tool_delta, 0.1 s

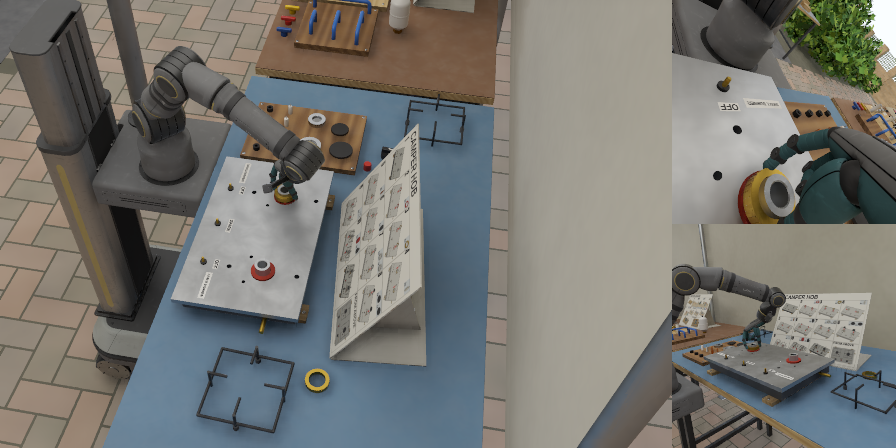R -81 1166 1103, 0 100 0, -34 0 94, 17, tips -5 18 105, 30 59 105, 5 37 60. Base. Camera 1229, 2 76 65, 100 -3 0

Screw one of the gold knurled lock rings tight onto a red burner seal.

R500500500500500500488t511506500i493494499m500500499 B500500500
